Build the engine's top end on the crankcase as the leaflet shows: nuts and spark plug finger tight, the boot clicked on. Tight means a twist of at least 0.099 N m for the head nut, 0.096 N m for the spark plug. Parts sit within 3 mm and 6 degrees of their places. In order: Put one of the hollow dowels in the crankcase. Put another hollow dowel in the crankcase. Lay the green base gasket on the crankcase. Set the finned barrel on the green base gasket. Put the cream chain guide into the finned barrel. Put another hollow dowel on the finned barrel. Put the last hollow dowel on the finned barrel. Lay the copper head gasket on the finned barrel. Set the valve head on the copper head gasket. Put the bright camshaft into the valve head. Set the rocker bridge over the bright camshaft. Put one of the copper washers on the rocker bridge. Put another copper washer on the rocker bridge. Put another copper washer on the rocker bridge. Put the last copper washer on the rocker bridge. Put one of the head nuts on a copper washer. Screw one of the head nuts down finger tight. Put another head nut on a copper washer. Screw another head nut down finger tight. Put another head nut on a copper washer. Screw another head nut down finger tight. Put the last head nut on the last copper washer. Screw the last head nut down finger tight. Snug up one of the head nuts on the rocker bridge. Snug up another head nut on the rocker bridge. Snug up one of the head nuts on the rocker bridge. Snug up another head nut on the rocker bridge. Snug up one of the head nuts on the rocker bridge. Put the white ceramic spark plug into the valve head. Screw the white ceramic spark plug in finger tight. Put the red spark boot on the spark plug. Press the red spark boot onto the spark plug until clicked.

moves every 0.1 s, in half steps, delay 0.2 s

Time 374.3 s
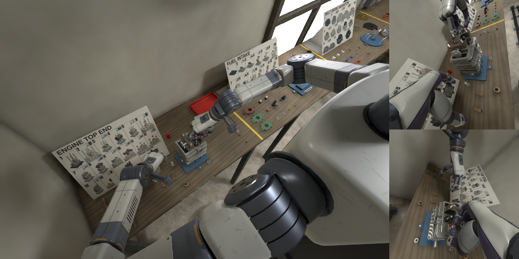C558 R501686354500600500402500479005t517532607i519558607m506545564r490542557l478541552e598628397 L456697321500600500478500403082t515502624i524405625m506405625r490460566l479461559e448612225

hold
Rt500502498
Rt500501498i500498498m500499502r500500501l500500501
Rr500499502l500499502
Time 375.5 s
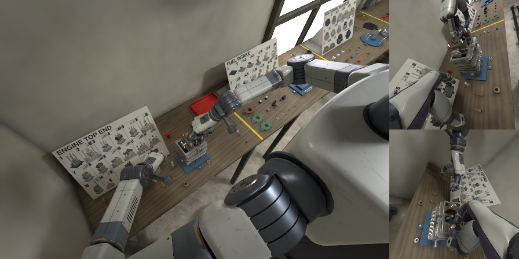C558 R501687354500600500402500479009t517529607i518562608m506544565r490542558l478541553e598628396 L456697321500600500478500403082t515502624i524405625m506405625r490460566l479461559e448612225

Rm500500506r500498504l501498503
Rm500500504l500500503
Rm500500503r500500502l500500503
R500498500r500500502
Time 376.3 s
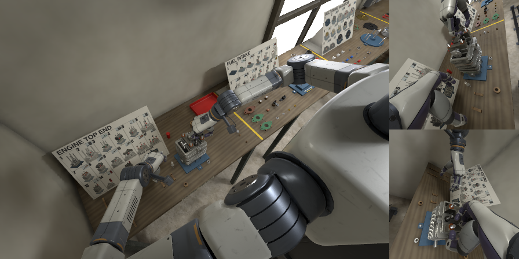C558 R501687354500600500402500479015t517526607i517568608m506544574r490540566l479539559e598628397 L456697321500600500478500403082t515502624i524405625m506405625r490460566l479461559e448612225

hold
R500492500
R500484500
R500468506e500478511
R501462513e501470516
R501466535500496500500
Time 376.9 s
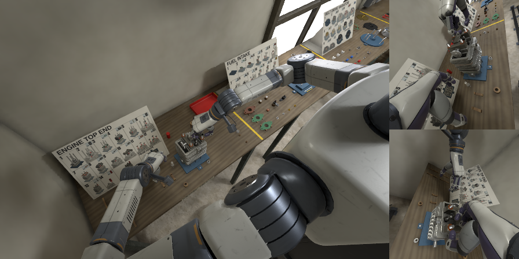C558 R501685354500600500402500479015t517526607i517568608m506544574r490540566l479539559e598628397 L456697321500600500478500403082t515502624i524405625m506405625r490460566l479461559e448612225

R499482557500492500500
R495492582500488500500
R495502593500486500500
R492518596499486501500
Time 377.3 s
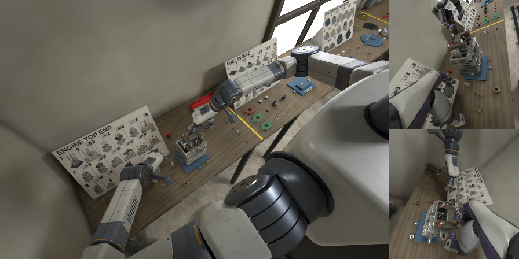C558 R501679362500600501403500476015t517526607i517568608m506544574r490540566l479539559e599622400 L456697321500600500478500403082t515502624i524405625m506405625r490460566l479461559e448612225

R488534589499488501500
R487558570500492500500
R489574552500494500500
R487590532
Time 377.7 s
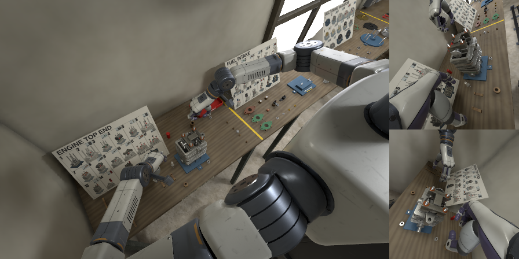C558 R499683379500600500405500467015t517526607i517568608m506544574r490540566l479539559e601618402 L456697321499600500478500403082t515502624i524405625m506405625r490460566l479461559e448612225

R481594526
R480594519
R483590517501500501500e465542467
R488590511e467542465
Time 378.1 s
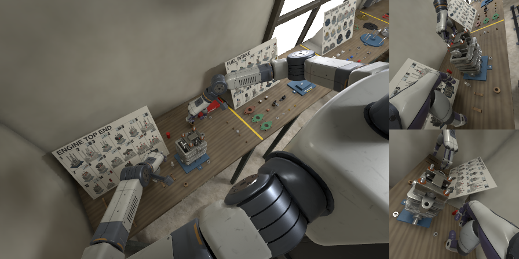C558 R496700386500600499406500465015t517526607i517568608m506544574r490540566l479539559e596625398 L456697321499600500478500403082t515502624i524405625m506405625r490460566l479461559e448612225

R491590505e468542461
R496580501
R499566499
R499546499
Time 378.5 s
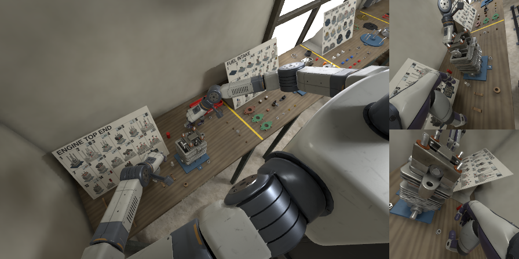C558 R494715388500600499406499465015t517526607i517568608m506544574r490540566l479539559e590633391 L456697321500600500478500403082t515502624i524405625m506405625r490460566l479461559e448612225

R497534497
R496520498
R497512500
R497504503
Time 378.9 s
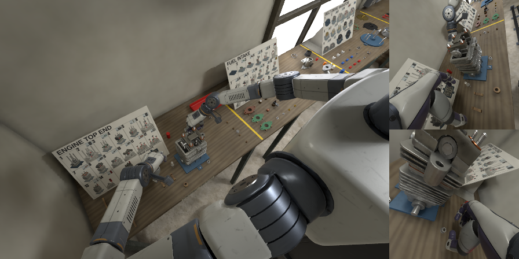C558 R494726387499600500406499465015t517526607i517568608m506544574r490540566l479539559e586639385 L456697321499600500478500403082t515502624i524405625m506405625r490460566l479461559e448612225

R500504500
hold
hold
hold
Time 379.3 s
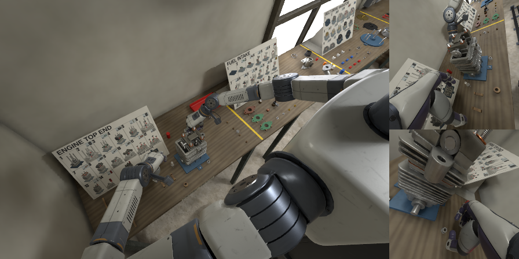C558 R493727387499600500406499465015t517526607i517568608m506544574r490540566l479539559e585640384 L456697321500600500478500403082t515502624i524405625m506405625r490460566l479461559e448612225

hold
Rt501498504i499504506
Rt501488513i497515515
Rt500474517i498529516
Rt499468512i500531508
Rt500475503
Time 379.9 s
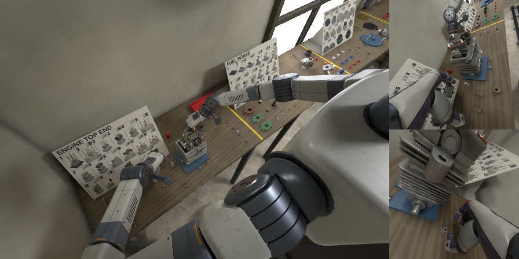C558 R493727387499600500406499465028t518519616i515579620m506544574r490540566l479539559e585640384 L456697321500600500478500403082t515502624i524405625m506405625r490460566l479461559e448612225

Rt498488498
Rt498495498i500502499
hold
hold
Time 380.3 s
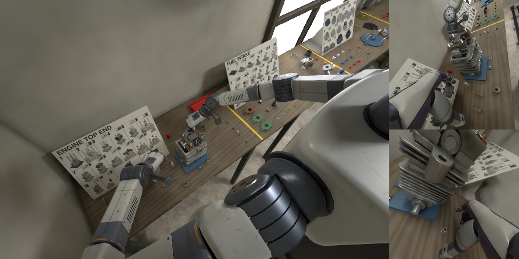C558 R493727387499600500406499465069t516490623i516605624m506544574r490540566l479539559e585640384 L456697321500600500478500403082t515502624i524405625m506405625r490460566l479461559e448612225

Rt500499500
hold
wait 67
R501510499t500513502i500488502
R504520499t500517502i500481502
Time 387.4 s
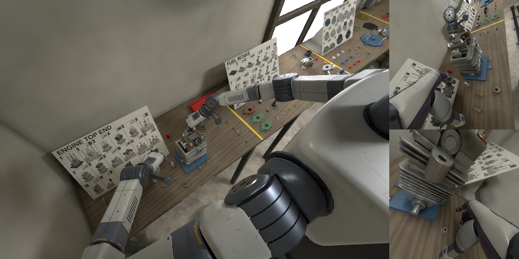C558 R493727387499600500406499465072t515488623i515606623m506544574r490540566l479539559e585640384 L456697321500600500478500403082t515502624i524405625m506405625r490460566l479461559e448612225

R506532497500502500500t500515501
R504538499t500511500i500487500
R504536502t500511500i500488500
R501526501t500513500i500488500
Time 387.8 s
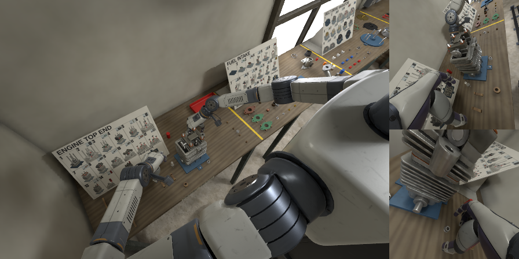C558 R494730387499600500406499466048t515503625i515589625m506544574r490540566l479539559e584641382 L456697321500600500478500403082t515502624i524405625m506405625r490460566l479461559e448612225

R501516501t500511500i500488500
R499510501t500509500i500489500
Rt500509500i500495500
Rt500510500i500496500
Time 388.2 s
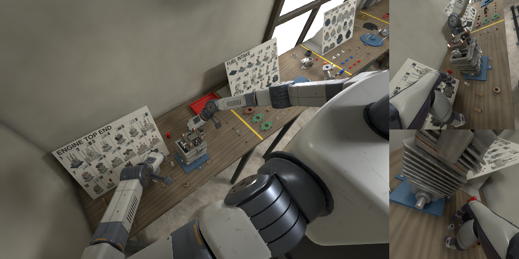C558 R494736387499600500406499466027t515517625i515574625m506544574r490540566l479539559e582644378 L456697321500600500478500403082t515502624i524405625m506405625r490460566l479461559e448612225

R500506500t500509498i501491498m500500499r500500499
Rt501521494i502478493m500500497r500500497l500500498
R499506499500500500500t502530489i504471488
Rt502522493i503482493m500500497r500500497l501500497
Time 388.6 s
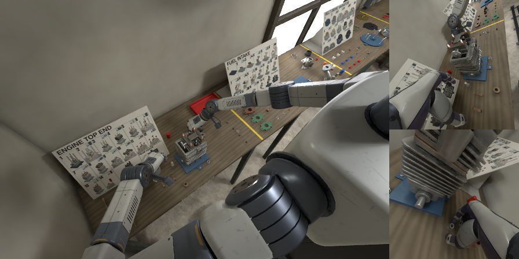C558 R494736388500600500406500466014t516524624i516563624m506544573r490540566l479539559e581644377 L456697321499600500478500403082t515502624i524405625m506405625r490460566l479461559e448612225

Rt501510497i501491497m500500497r500500497
Rt501502500i498497500m500500497l501500498
Rt501500500i499499500m500500497r500500497l500500498
Rt502503500i501496499m500500497l500500498
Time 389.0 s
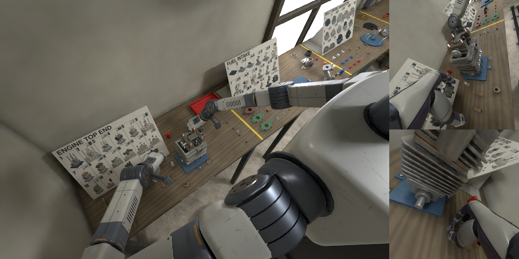C558 R494736387500600500406500466002t515532622i517555623m506544569r490540562l479539556e581644377 L456697321500600500478500403082t515502624i524405625m506405625r490460566l479461559e448612225

Rt502506499i501494498m500500497r500501497l500500498
R500500500t502509498i502491497m500500497r500501497l500501498
Rt501510498m500500497l500501498
Rm500501498r500501498
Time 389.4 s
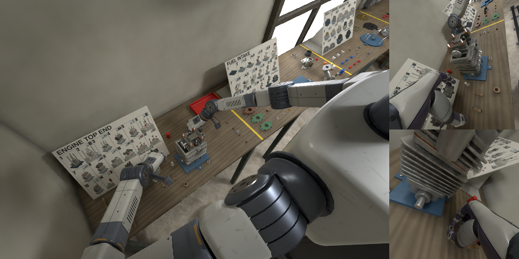C558 R494736387500600500406500466003t515531623i517555623m506544566r490540559l479540554e581644377 L456697321500600500478500403082t515502624i524405625m506405625r490460566l479461559e448612225

R500498500i501491497m500501498l500501499
R500496500t502510497r500501499l500501499
Ri501490497r499502499
hold
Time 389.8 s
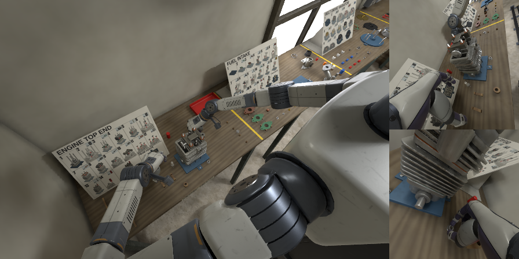C558 R494736387500600500406500466003t515532623i517555624m506545563r490541556l478541552e581644377 L456697321500600500478500403082t515502624i524405625m506405625r490460566l479461559e448612225

R500500500
Rt501511497i501488496
hold
hold
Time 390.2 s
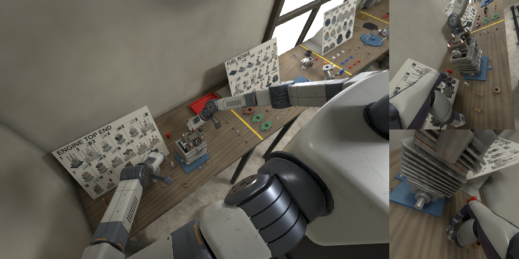C558 R494736387500600500406500466003t516532623i517555624m506545562r490543556l478542551e581644378 L456697321500600500478500403082t515502624i524405625m506405625r490460566l479461559e448612225

R500498500
R501496501
R501490501
R501486501
